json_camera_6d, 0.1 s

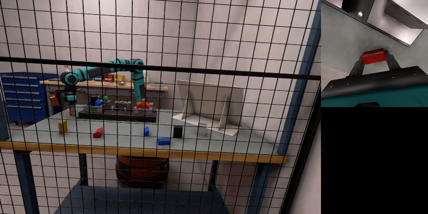R -589 37 1038, -6 97 25, 62 23 -75, 56. Base. Camera 346, 6 -97 -25
{"arm": {"position": [-0.589, 0.037, 1.038], "rotation": [0.782, -0.115, 0.613, 0.621, 0.232, -0.749], "gripper": 0.056}, "base": [0.000, 0.000, 0.000]}

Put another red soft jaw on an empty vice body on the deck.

{"arm": {"position": [-0.589, 0.030, 1.037], "rotation": [0.782, -0.115, 0.613, 0.621, 0.232, -0.749], "gripper": 0.046}, "base": [0.000, 0.000, 0.000]}
